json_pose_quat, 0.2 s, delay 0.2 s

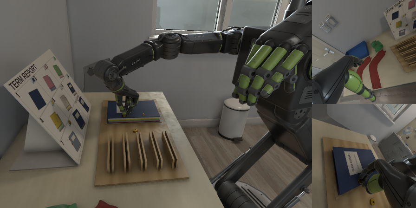R 546 -224 54, 0 0 -100, -85 -53 0, 0, tips 7 40 121, 23 54 123, 6 56 124, -10 43 56, -22 41 51. L 442 299 342, 0 0 -100, -100 0 0, 96, tips 15 12 123, 21 -106 124, 4 -106 125, -13 -107 122, -28 -104 102. Base. Camera 760 540 466, -38 -82 -43, -92 39 6
{"right": {"position": [0.546, -0.224, 0.054], "rotation": [0.001, 0.873, -0.487, 0.002], "gripper": 0.000, "thumb": [0.007, 0.040, 0.121], "index": [0.023, 0.054, 0.123], "middle": [0.006, 0.056, 0.124], "ring": [-0.010, 0.043, 0.056], "little": [-0.022, 0.041, 0.051]}, "left": {"position": [0.442, 0.299, 0.342], "rotation": [0.001, 0.707, -0.707, 0.000], "gripper": 0.096, "thumb": [0.015, 0.012, 0.123], "index": [0.021, -0.106, 0.124], "middle": [0.004, -0.106, 0.125], "ring": [-0.013, -0.107, 0.122], "little": [-0.028, -0.104, 0.102]}, "base": [0.000, 0.000, 0.000]}

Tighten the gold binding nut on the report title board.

{"right": {"position": [0.547, -0.224, 0.050], "rotation": [-0.002, 0.871, -0.492, 0.004], "gripper": 0.013, "thumb": [0.015, 0.031, 0.123], "index": [0.023, 0.065, 0.125], "middle": [0.006, 0.065, 0.125], "ring": [-0.010, 0.042, 0.062], "little": [-0.021, 0.039, 0.055]}, "left": {"position": [0.443, 0.299, 0.341], "rotation": [0.001, 0.707, -0.707, -0.001]}}
